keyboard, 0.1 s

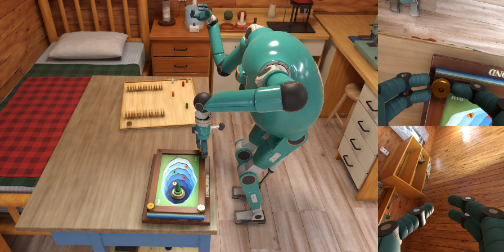R 45 576 1741, -42 -56 -72, 87 -47 -15, 20, tips 0 -20 145, 12 18 147, -12 18 147. L 56 861 921, 1 100 0, 11 0 -99, 27, tips 0 22 129, 12 -22 130, -12 -21 130. Base. Camera 1765, 0 62 78, 100 0 0

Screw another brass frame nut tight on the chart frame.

L> d1 q12 x7 thumb 0 -3 0 index 0 2 -1 middle 0 2 -1
